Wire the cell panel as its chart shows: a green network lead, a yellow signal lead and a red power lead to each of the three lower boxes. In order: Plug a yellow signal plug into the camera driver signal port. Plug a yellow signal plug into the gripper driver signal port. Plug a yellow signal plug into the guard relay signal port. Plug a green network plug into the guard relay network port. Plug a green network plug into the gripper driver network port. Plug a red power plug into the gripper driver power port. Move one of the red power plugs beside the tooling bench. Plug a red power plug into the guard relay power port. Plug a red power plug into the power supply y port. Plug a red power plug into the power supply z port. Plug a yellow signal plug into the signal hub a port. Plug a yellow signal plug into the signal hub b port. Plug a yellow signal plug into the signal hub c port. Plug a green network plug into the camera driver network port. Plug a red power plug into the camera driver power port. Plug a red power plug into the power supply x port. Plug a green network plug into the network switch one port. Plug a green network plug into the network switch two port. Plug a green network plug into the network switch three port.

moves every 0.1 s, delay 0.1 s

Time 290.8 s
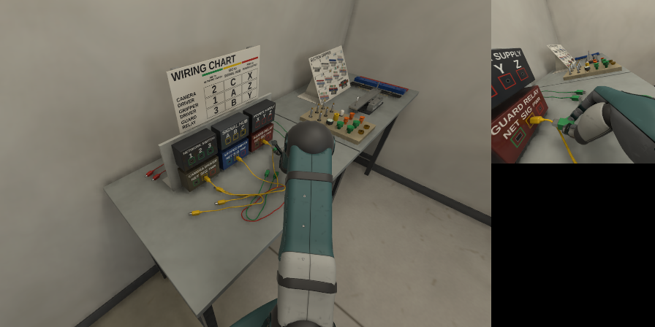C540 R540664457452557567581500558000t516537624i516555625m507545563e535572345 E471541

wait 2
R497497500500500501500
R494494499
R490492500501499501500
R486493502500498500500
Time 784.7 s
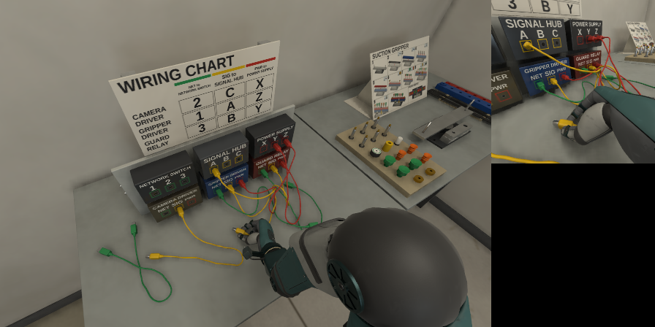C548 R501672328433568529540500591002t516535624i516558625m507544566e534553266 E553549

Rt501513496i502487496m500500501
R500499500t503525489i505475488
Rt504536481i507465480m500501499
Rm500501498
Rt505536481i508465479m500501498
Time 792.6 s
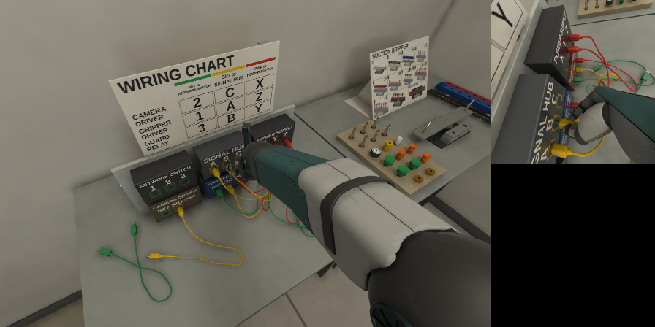C548 R492635361427556540567569526000t515537623i516557625m507545564e538546256 E553549

hold
hold
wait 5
R500499500500501500500
hold
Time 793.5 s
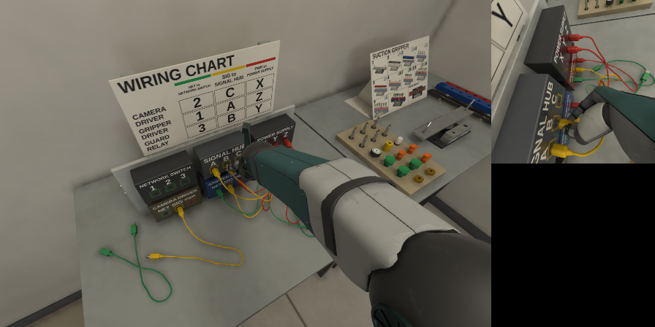C548 R493635361427556540567569527000t516537624i516557625m507545564e538546256 E553549

R499499501500501501500
R499499502
R499499503499501501500
R498500503499502501500
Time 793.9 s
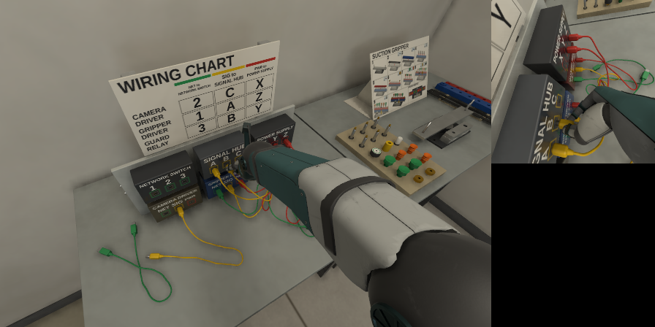C548 R492635361427555541567570526000t515537623i516557625m507545564e538546256 E553549

R498500503
R498500504500501501500
R498499504500501501500
R497499504500502501500
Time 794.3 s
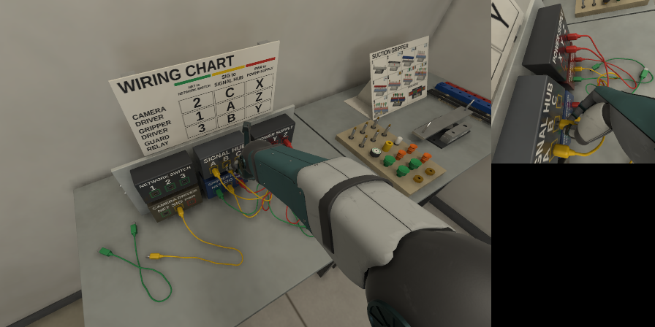C548 R492635362427555542567571523000t514537623i516558625m507545564e537546257 E553549

hold
R497499504501501501500
R497499505501501501500
R496499505500501501500t508533482i508463478m500501499
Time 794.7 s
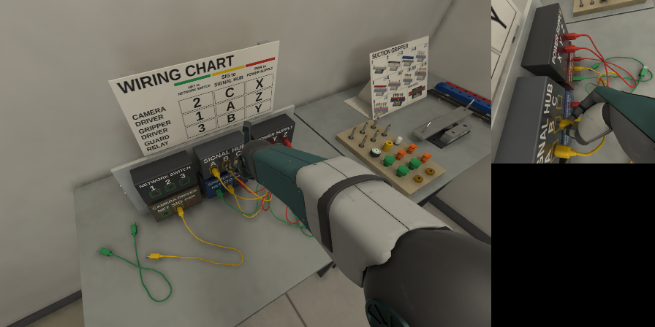C548 R492635362428554543566572522000t513538623i516558625m507545564e537546257 E553549

R495499505500501501500
R495499505
R496500505
R496500505
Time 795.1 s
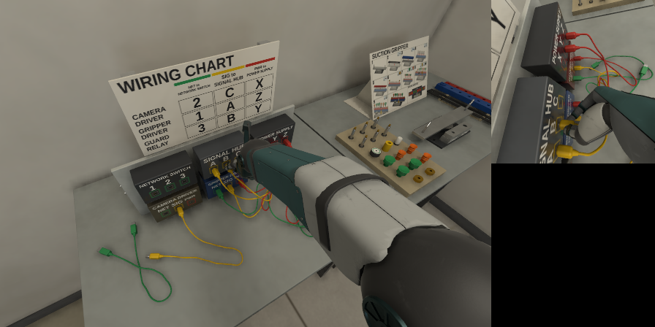C548 R491635363428554544566572520000t513538623i516558625m507546563e537547258 E553549

R496500505
R496499506
R495499506
R495500506
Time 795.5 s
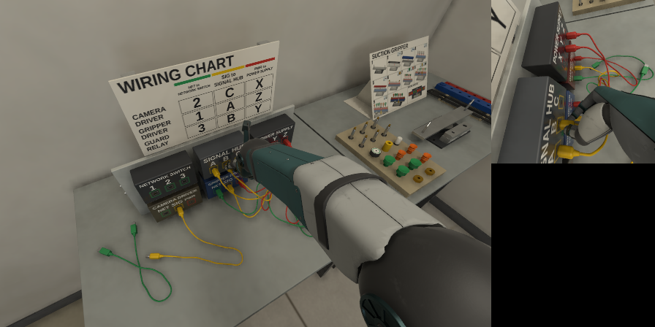C548 R491635363428554544566572520000t513538623i516558625m507546563e537547258 E553549

hold
R499501501500500500500
Rt510533483
hold
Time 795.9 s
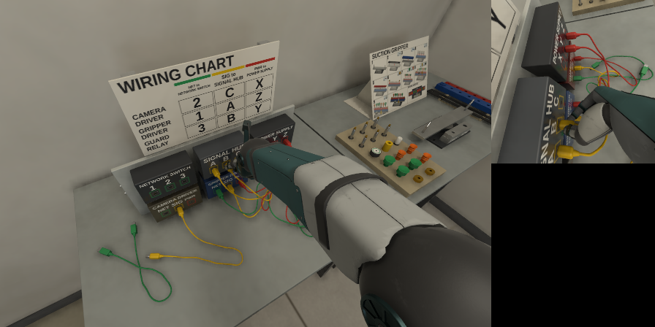C548 R492635363428554543566572520000t513537623i516557625m507546563e537547258 E553549

hold
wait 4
R499501501500499499500
hold
R499500500500499499500
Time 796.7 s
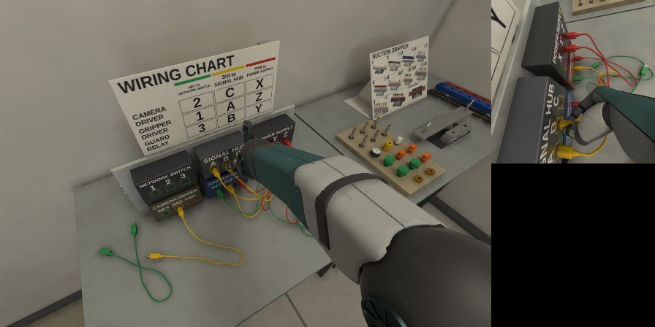C548 R492635363428554543566572521000t514537623i516557625m507546563e537547258 E553549

R500500499501498499500
R500500499
R500500499
hold
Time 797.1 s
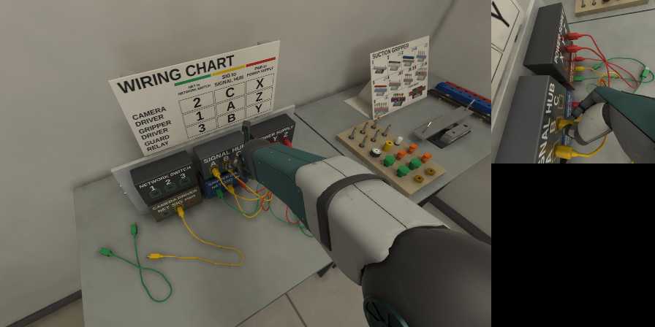C548 R492635362428555542567571523000t515537623i516557625m507546563e537547257 E553549

hold
R500500499
R500500498500499499500
hold
R501499498500499499500
R501499498500499499500
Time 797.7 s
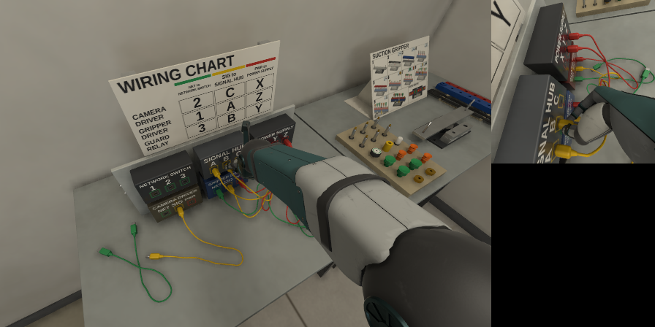C548 R492635362427555541567570524000t516537623i516557625m507546563e537546257 E553549

hold
hold
hold
R501499499
